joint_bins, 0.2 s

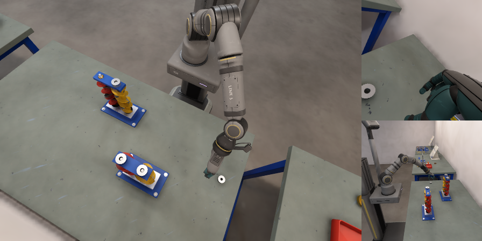R joints -33 45 6 81 -52 36 80, 548 295 860, 0 0 -100, 100 -8 0, 30, tips 13 10 104, 12 68 105, 6 36 62. Torso joints 524. Base. Camera 707 188 1502, -41 -12 -90, -44 89 8

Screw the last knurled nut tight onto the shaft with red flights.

118 152 129 103 127 130 127 95 128 128 128 128 128 128 128 128 128 128 128 128 128
